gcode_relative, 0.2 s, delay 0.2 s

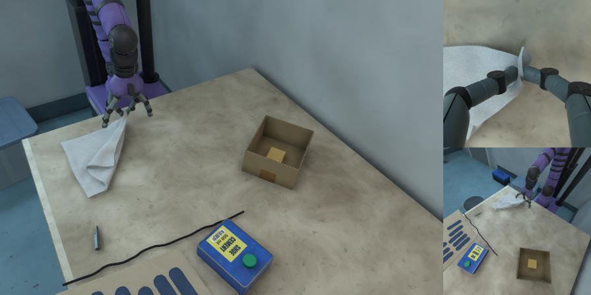R 310 -97 60, 3 -11 -99, 0 99 -11, 1, tips 19 -5 145, 18 12 144, -18 75 147, -18 -74 147. Camera 1158 -376 801, -55 44 -71, 56 83 8

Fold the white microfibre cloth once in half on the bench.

G91 G1 X-1.5 Y6.8 Z-5.5 A-0.5 B-0.2 C-0.1 S0.0
